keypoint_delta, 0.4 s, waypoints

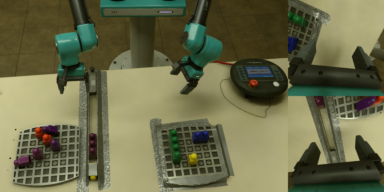R -263 979 704, 2 94 -33, -100 0 -7, 91. L 157 987 746, -47 87 -17, -33 0 94, 94. Camera 1168, 1 83 56, 100 -1 0

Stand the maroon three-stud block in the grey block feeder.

R478485520502506515493506517 L500500500
